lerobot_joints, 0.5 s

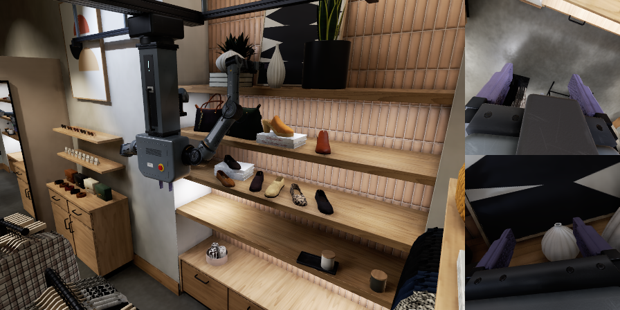R joints 162 36 -93 53 -78 -21 -72, 500 -432 1203, 95 -32 -2, -32 -95 0, 94. L joints 40 71 -62 124 -81 -23 137, 314 341 252, 0 0 -100, 0 -100 0, 94. Torso joints 781. Base. Camera -1190 -1240 1131, 82 51 -27, 53 -85 0
{"right_j1.pos": 162.3, "right_j2.pos": 36.2, "right_j3.pos": -92.8, "right_j4.pos": 53.3, "right_j5.pos": -77.7, "right_j6.pos": -20.9, "right_j7.pos": -71.6, "right_grip.pos": 100, "left_j1.pos": 40.4, "left_j2.pos": 71.5, "left_j3.pos": -62.2, "left_j4.pos": 124.3, "left_j5.pos": -81.2, "left_j6.pos": -22.9, "left_j7.pos": 137.3, "left_grip.pos": 100, "t1.pos": 780.6, "forward.pos": 0.0, "left.pos": 0.0, "turn_left.pos": 0.0}

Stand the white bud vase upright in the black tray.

{"right_j1.pos": 161.6, "right_j2.pos": 33.7, "right_j3.pos": -94.5, "right_j4.pos": 49.4, "right_j5.pos": -77.5, "right_j6.pos": -22.6, "right_j7.pos": -71.7, "right_grip.pos": 100, "left_j1.pos": 40.4, "left_j2.pos": 71.5, "left_j3.pos": -62.2, "left_j4.pos": 124.3, "left_j5.pos": -81.2, "left_j6.pos": -22.9, "left_j7.pos": 137.3, "left_grip.pos": 100, "t1.pos": 780.6, "forward.pos": 0.2, "left.pos": 0.1, "turn_left.pos": 0.0}
